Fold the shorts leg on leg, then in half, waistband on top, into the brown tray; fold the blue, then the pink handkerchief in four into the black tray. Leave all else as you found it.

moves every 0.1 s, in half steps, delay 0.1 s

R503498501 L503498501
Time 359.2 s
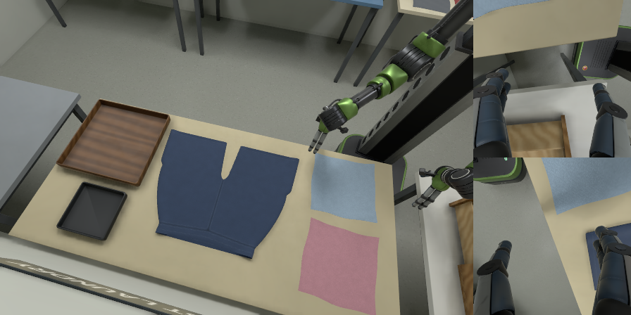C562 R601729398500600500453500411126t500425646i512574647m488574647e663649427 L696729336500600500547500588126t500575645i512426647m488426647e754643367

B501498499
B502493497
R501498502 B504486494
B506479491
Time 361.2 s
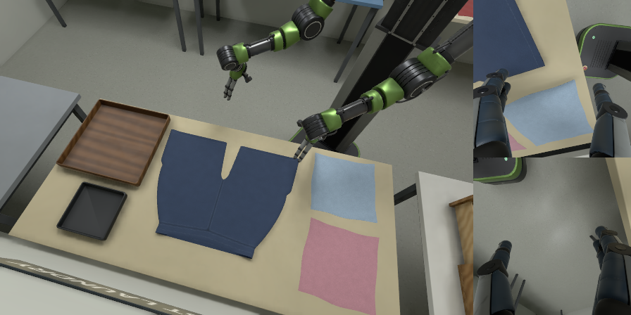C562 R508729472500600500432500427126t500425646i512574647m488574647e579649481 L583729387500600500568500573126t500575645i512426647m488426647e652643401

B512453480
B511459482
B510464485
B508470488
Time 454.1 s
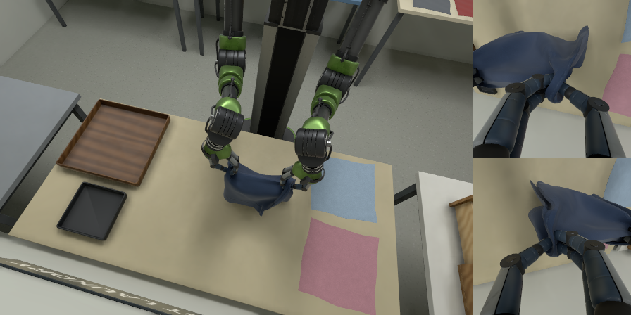C562 R500693341532594485594467495002t500492644i512510646m488512647e503657432 L550692327466594503584532457000t500513643i512498644m488499646e592657408

R495442489492500503500 L498444489492500503500
R496442486492500503500 L497442485492500503500
R495442484492500503500 L497444485492500503500
R496448486492500503500 L497448485492500503500
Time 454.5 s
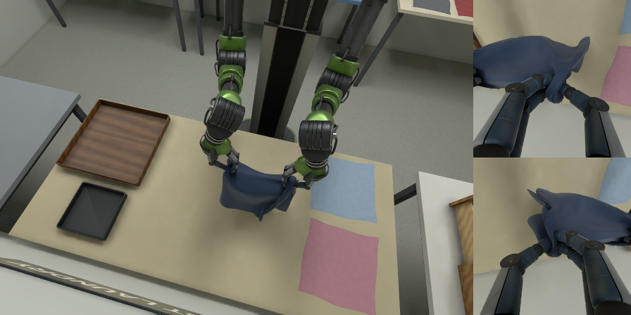C562 R500684339531593481595468497002t500492644i512510646m488512647e503656430 L549683325465594500584531456000t500513643i512498644m488499646e591656406

R496454486492500503500 L497454488492500503500
R496464491494500502500 L498464489494500502500
R497472492 L498472494496500501500
R498482497
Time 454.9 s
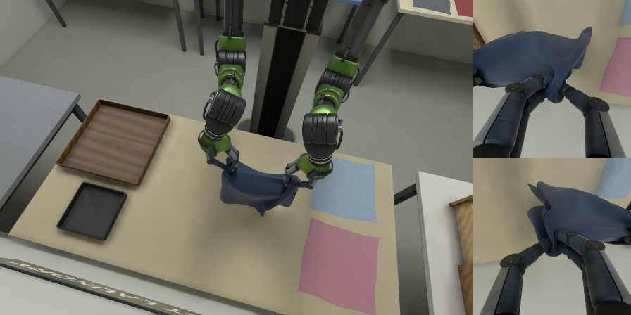C562 R499676336529593478595470498002t500492644i512510646m488512647e503654427 L549676322463593496583531454000t500513643i512498644m488499646e590655403

L500490500
hold
hold
hold
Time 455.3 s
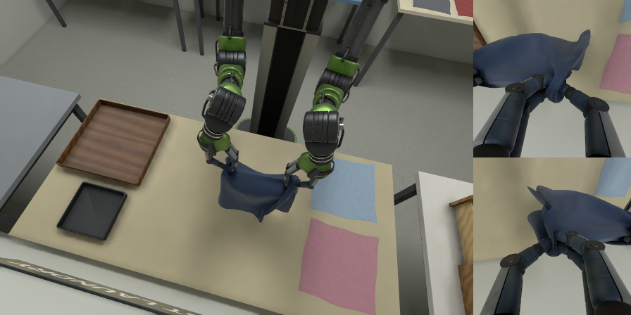C562 R499675335529593477595470499002t500492644i512510646m488512647e503654426 L548674322463593495583530454000t500513643i512498644m488499646e589654403

hold
hold
hold
hold
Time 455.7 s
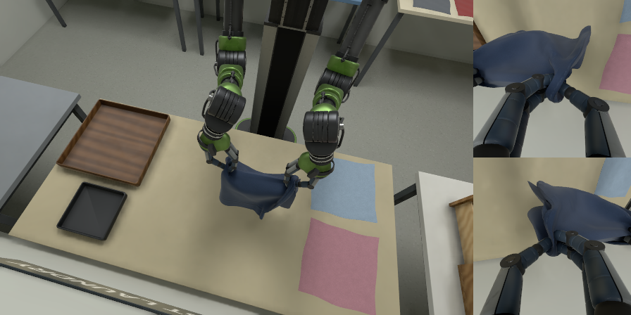C562 R499674335529593477595470499002t500492644i512510646m488512647e503654426 L548674322463593495583530454000t500513643i512498644m488499646e589654402

hold
hold
hold
hold
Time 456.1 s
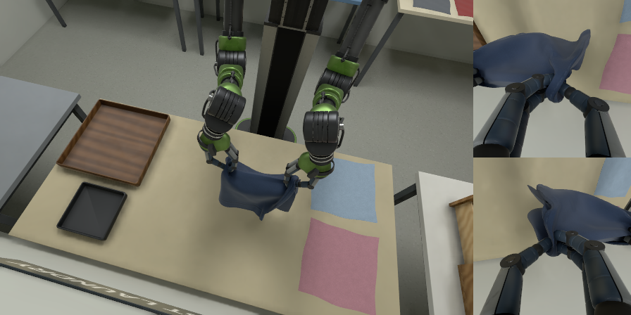C562 R499675335529593477595470499002t500492644i512510646m488512647e503654426 L548674322463593495583530454000t500513643i512498644m488499646e589654402

hold
hold
hold
hold
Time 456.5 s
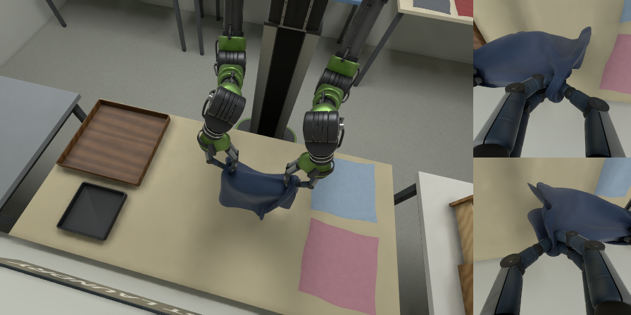C562 R499675335529593477595470499002t500492644i512510646m488512647e503654426 L548674322463593495583530454000t500513643i512498644m488499646e589654402

hold
hold
hold
hold
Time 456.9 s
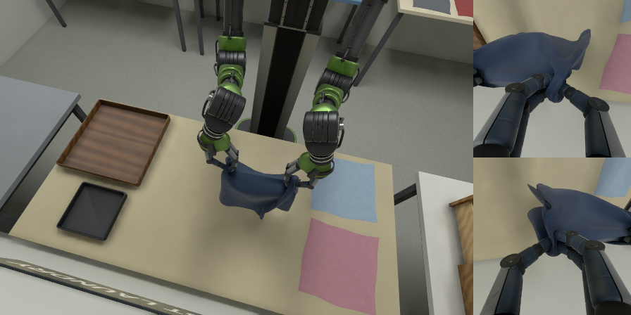C562 R499675335529593477595470499002t500492644i512510646m488512647e503654426 L548674322463593495583530454000t500513643i512498644m488499646e589654402

hold
hold
hold
hold
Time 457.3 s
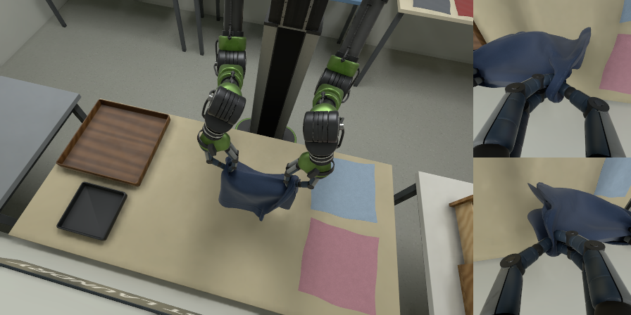C562 R499675335529593477595470499002t500492644i512510646m488512647e503654426 L548674322463593495583530454000t500513643i512498644m488499646e589654402

hold
hold
hold
hold
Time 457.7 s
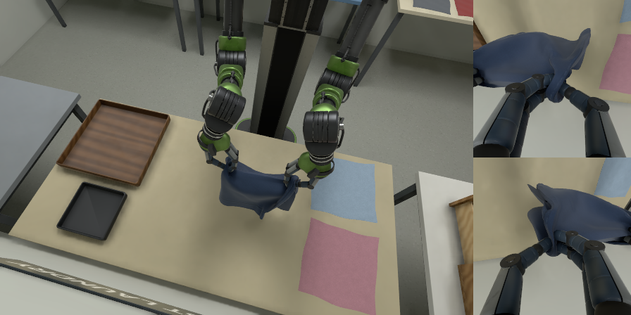C562 R499675335529593477595470499002t500492644i512510646m488512647e503654426 L548674322463593495583530454000t500513643i512498644m488499646e589654402

hold
hold
hold
hold
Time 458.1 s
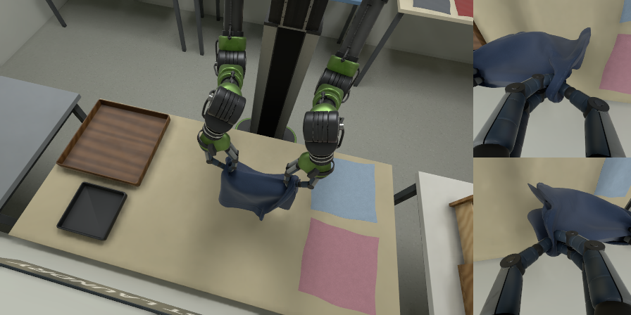C562 R499675335529593477595470499002t500492644i512510646m488512647e503654426 L548674322463593495583530454000t500513643i512498644m488499646e589654402

hold
hold
hold
B500499500
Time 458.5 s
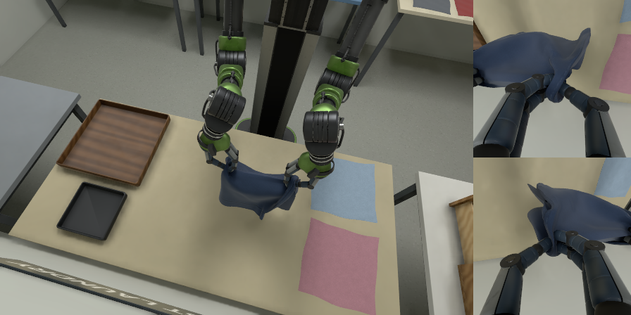C562 R499675335529593477595470499002t500492644i512510646m488512647e503654426 L548674322463593495583530454000t500513643i512498644m488499646e589654402

B500495500
B500488500
B500482500
B500476500
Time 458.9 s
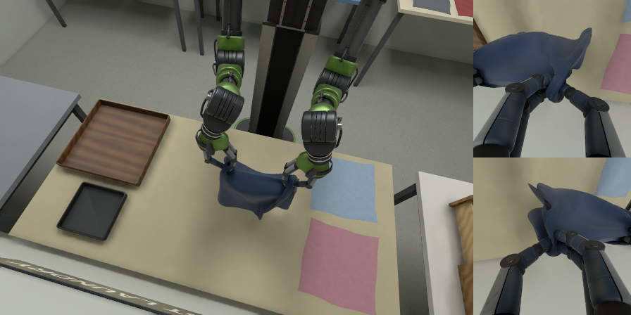C562 R497674336529593477595470499002t500492644i512510646m488512647e501654427 L546674322463593495583531454000t500513643i512498644m488499646e587654403

B500470500
B500464500
B500459500
B500454500
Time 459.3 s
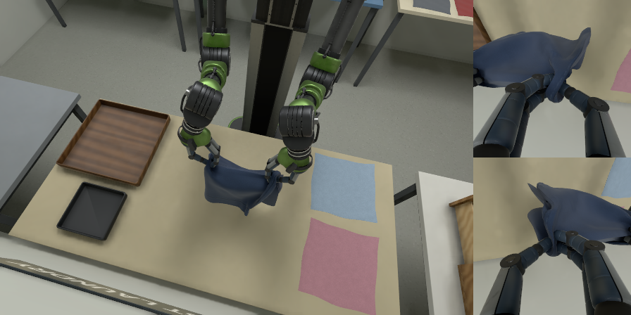C562 R483674339529593477595470498002t500492644i512510646m488512647e489654430 L532674326463593495583531454000t500513643i512498644m488499646e575654406

B500450501
B500446501
B500442500
B500438500
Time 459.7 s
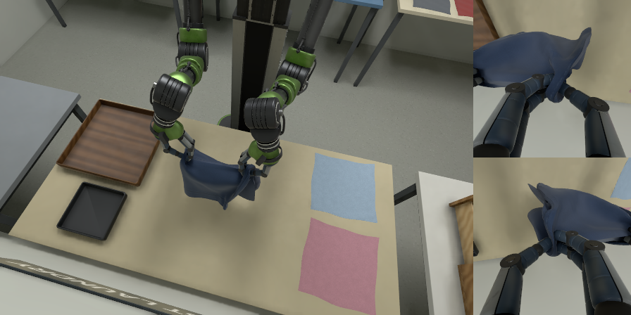C562 R462674345529593477595470499002t500492644i512510646m488512647e469654435 L512674332463593495583531454000t500513643i512498644m488499646e555654412

B500435500
B500433500
B500431500
B501430500
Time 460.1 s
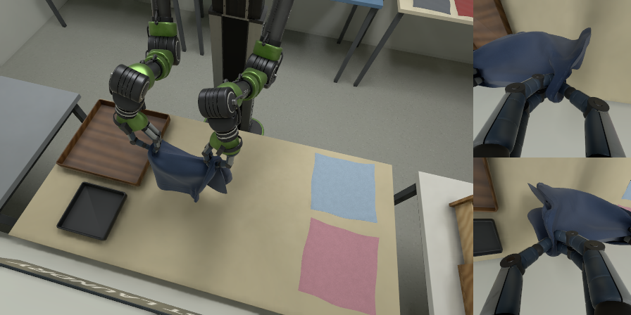C562 R435674353529593477595470499002t500492644i512510646m488512647e442654443 L484674339463593495583530454000t500513643i512498644m488499646e528654419

B501429500
B500429500
B500429501
B500430501
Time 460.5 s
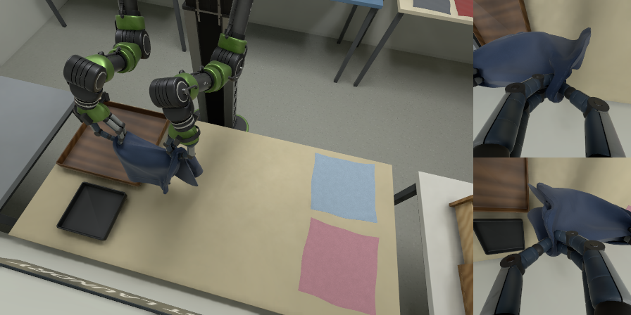C562 R405675360529593477595470499002t500492644i512510646m488512647e413654450 L455674347463593495584530454000t500513643i512498644m488499646e499654427

B500432500
B500434500
B500437500
B500440500
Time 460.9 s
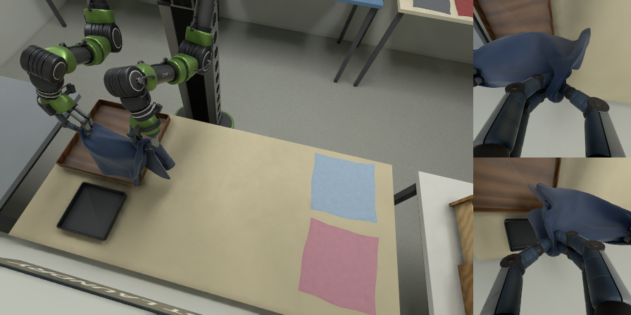C562 R377674368529593477595469499002t500492644i512510646m488512647e385654458 L427674355463593495584530454000t500513643i512498644m488499646e471654435

B500443500
B500446500
B500451500
B500456500
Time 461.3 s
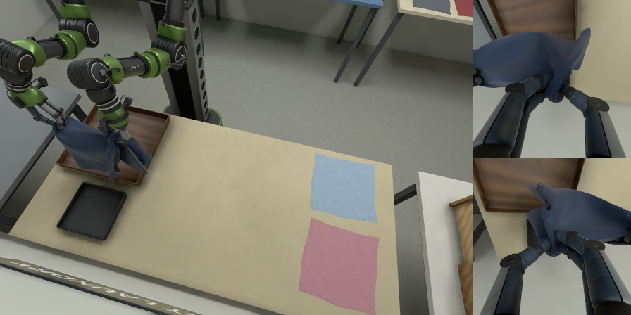C562 R354675374529593477595469499002t500492644i512510646m488512647e361654465 L403674361463593495584530454000t500513643i512498644m488499646e447654441

B500461501
B500467501
B500473500
B500478500
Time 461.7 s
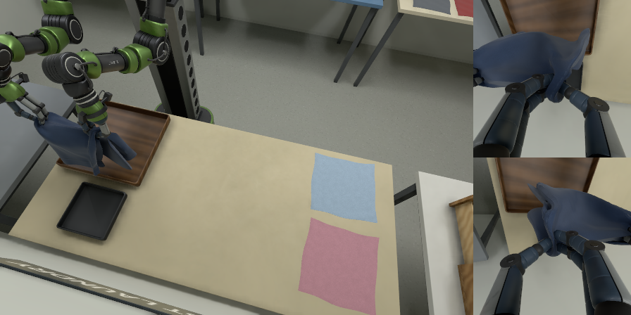C562 R339675378530593477595469499002t500492644i512510646m488512647e344654469 L388674365464593495584530454000t500513643i512498644m488499646e431654446

B500484500
B500491500
hold
hold
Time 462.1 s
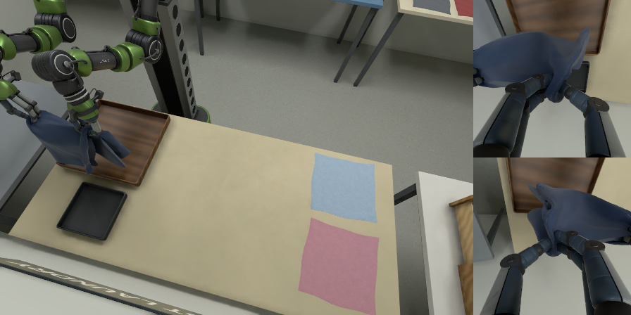C562 R333675380530593477595469499002t500492644i512510646m488512647e337654471 L382674367464593495584530454000t500513643i512498644m488499646e424654448

R506498501 L506498501
hold
hold
hold
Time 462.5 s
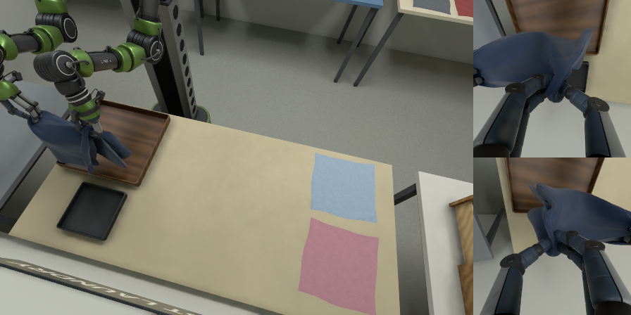C562 R334675380529593477595470499002t500492644i512510646m488512647e337654471 L384674366463593495584531454000t500513643i512498644m488499646e424654448

hold
hold
hold
hold
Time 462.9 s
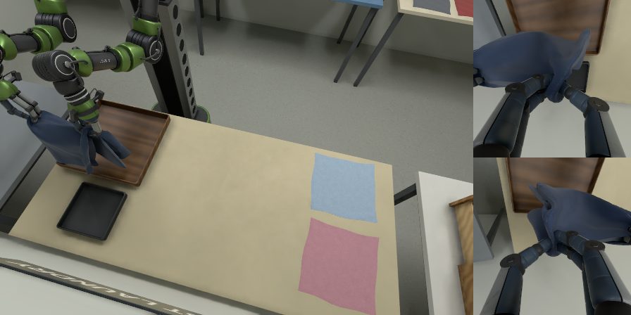C562 R333675380529593477595470499002t500492644i512510646m488512647e337654471 L383674367463593495584530454000t500513643i512498644m488499646e424654448

hold
hold
hold
hold
